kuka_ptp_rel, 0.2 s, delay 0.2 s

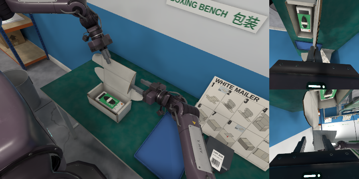R joints 63 49 -75 90 -26 41 57, 548 -22 232, 4 98 -18, -100 5 4, 52. L joints 113 54 -109 94 -60 37 57, 536 172 267, 4 -57 -82, 99 11 -3, 2. Torso joints 715. Base. Camera 137 -300 732, 55 40 -74, 66 -74 9

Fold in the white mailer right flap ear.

R: PTP_REL {A1 2.63, A2 -5.61, A3 -2.12, A4 -5.63, A5 -2.09, A6 3.69, A7 -2.15}
L: PTP_REL {A1 0.03, A2 0.07, A3 0.02, A4 0.11, A5 -0.01, A6 -0.04, A7 0.04}
L: GRIP(3.1)
